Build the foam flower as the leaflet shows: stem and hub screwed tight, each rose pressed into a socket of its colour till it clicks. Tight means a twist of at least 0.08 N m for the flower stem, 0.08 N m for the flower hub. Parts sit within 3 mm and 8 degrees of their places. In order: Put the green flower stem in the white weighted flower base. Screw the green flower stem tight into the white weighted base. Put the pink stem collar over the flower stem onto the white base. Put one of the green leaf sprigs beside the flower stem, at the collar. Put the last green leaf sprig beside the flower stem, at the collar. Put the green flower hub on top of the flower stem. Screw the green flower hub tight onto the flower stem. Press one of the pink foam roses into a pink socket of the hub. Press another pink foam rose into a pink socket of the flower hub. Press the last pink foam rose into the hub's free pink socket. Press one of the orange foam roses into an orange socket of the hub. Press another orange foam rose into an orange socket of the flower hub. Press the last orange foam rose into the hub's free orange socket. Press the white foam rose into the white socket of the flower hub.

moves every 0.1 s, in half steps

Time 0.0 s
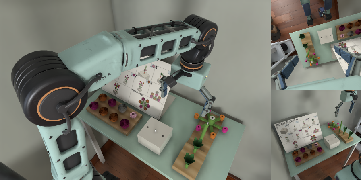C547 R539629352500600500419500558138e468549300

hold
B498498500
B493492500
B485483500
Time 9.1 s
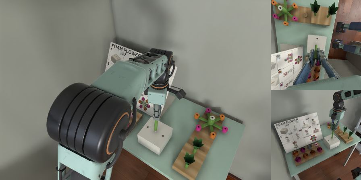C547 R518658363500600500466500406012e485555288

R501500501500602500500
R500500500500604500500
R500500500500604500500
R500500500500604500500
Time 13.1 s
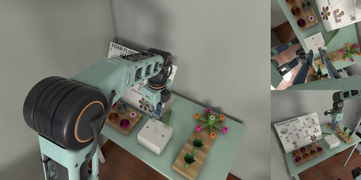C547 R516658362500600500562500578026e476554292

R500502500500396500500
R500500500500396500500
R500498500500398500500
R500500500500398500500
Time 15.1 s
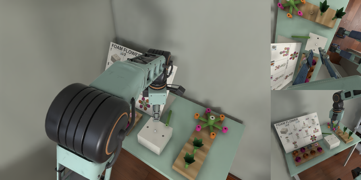C547 R516658363500600500497500400026e485554287

R499500499500456500500
hold
hold
hold
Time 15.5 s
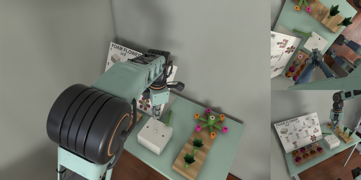C547 R516658363500600500524500403000e486554287

hold
R501500501500506500500
R501500501500530500500
R500500500500558500500
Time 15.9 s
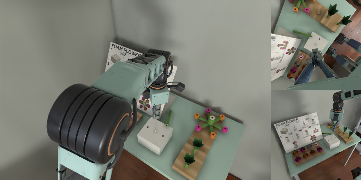C547 R516658363500600500514500401000e486555287

R499500499500582500500
R500500500500596500500
R500500500500604500500
R500500500500604500500
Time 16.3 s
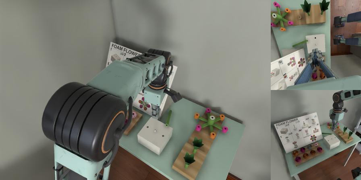C547 R517658363500600500448500415000e484554288

R500500500500602500500
R501500501500604500500
R501500501500604500500
R500500500500602500500
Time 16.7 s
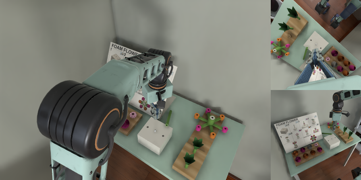C547 R517658363500600500406500466000e482554289

R500500500500602500500
R500500500500604500500
R500500500500604500500
R499500499500604500500
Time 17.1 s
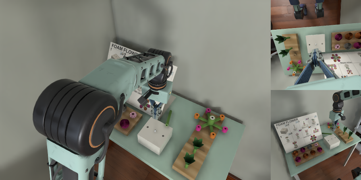C547 R517658362500600500414500551000e480554290

R499500499500604500500
R500500500500604500500
R501500501500602500500
R500500500500604500500
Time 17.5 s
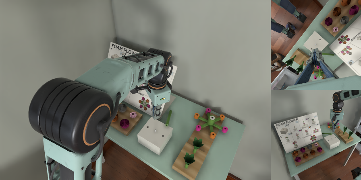C547 R517658362500600500474500597000e478554291

R500500500500602500500
R500500500500604500500
R500500500500602500500
R500500500500604500500
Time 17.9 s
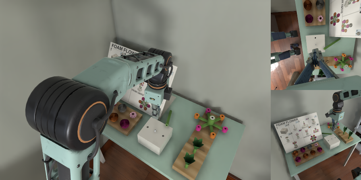C547 R516658362500600500541500591000e477554292

R500500500500604500500
R500500500500604500500
R500500500500604500500
R500500500500600500500
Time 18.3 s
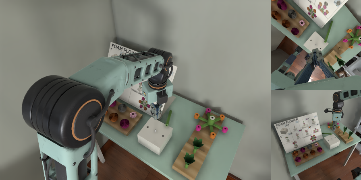C547 R516658362500600500596500527000e475554293

R500500500500590500500
R500500500500574500526
R500500500500544500500
R500502500500518500500
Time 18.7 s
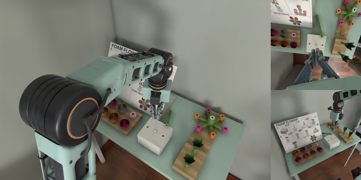C547 R516658362500600500597501474010e473554293

hold
R500500500
hold
hold
R500500500500468500500
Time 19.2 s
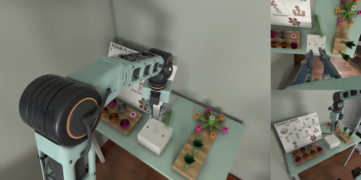C547 R516658362499600500596501472026e473554293

R500500500500436500500
R501500499500414500500
R500500500500404500500
R500500500500398500500
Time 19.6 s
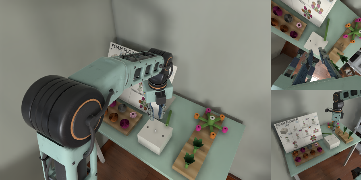C547 R516658362500600500595500531026e475554293

R500500500500398500500
R500500500500396500500
R500500500500396500500
R500500500500396500500
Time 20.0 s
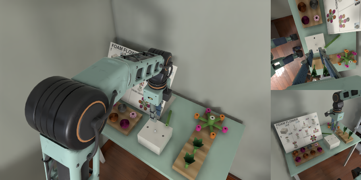C547 R516658362500600500546500589026e477554292

R500500500500396500500
R500500500500398500500
R500500500500396500500
R500500500500396500500
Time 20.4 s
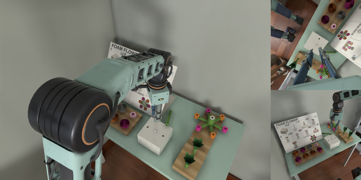C547 R517658362500600500470500595026e478554291

R499500499500396500500
R500500500500396500500
R500500500500396500500
R500500500499396501500
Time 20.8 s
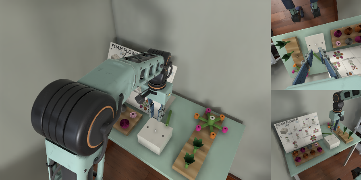C547 R517658362500600500411500547026e480554289

R500500500499398501500
R501500501500396500500
R500500500500398500500
R499500499500398500500
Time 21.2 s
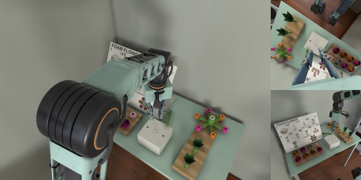C547 R517658362500600500402500481026e482554289

R500500500500396500500
R500500500500396500500
R500500500500396500500
R500500500500396500500
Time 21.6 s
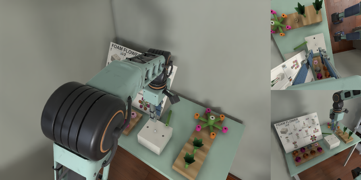C547 R517658363500600500452500412026e484554288

R500500500500398500500
R500500500500412500500
R500500500500428500474
R500500500500456500500
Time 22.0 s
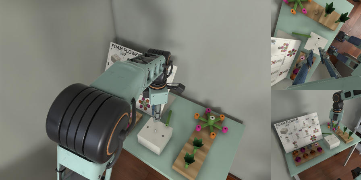C547 R516658363500600500511500401026e486555287

hold
hold
hold
R500500500500500500500
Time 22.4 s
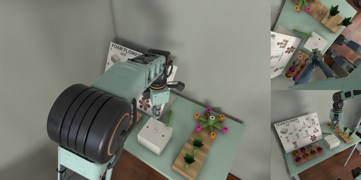C547 R516658363500600500523500403000e486555287

R500500500500504500500
R500500500500530500500
R500500500500560500500
R500500500500582500500
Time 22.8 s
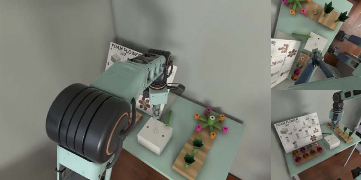C547 R516658363500600500501500400000e485554287

R500500500500598500500
R500500500500602500500
R500500500500602500500
R500500500500604500500
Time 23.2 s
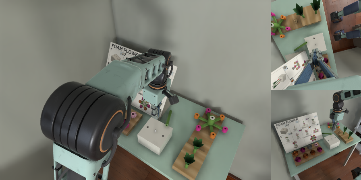C547 R517658363500600500433500426000e483554288

R500500500500604500500
R500500500500604500500
R500500500500602500500
R500500500500604500500
